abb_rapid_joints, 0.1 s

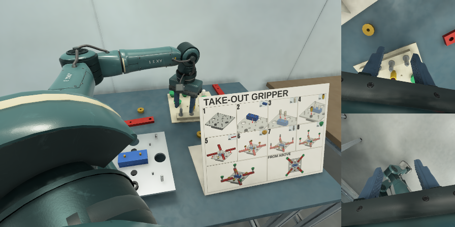R joints 98 97 -94 124 -89 93 -110, 308 -421 168, 1 0 -100, -68 -73 0, 60. L joints 77 70 -79 91 -95 89 -140, 459 429 122, 1 0 -100, -34 94 0, 52. Torso joints 406. Base. Head 50 40. Camera 82 65 524, 49 59 -64, 77 -64 0
T_ROB_R: MoveAbsJ [97.8,96.9,-94.3,124.0,-89.1,93.2,-110.1], vmax, fine, tool0;
T_ROB_R: g_MoveTo 60.4;
T_ROB_L: MoveAbsJ [76.9,70.4,-78.8,91.1,-94.7,88.5,-140.0], vmax, fine, tool0;
T_ROB_L: g_MoveTo 51.8;
Set_torso [406.0];
Set_base [0.0,0.0,0.0];
Set_head [49.9,40.0];

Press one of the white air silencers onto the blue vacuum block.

T_ROB_R: MoveAbsJ [97.8,96.9,-94.3,124.1,-89.1,93.3,-110.0], vmax, fine, tool0;
T_ROB_L: MoveAbsJ [76.9,70.4,-78.8,91.2,-94.7,88.5,-140.1], vmax, fine, tool0;
Set_base [46.5,-28.0,3.8];
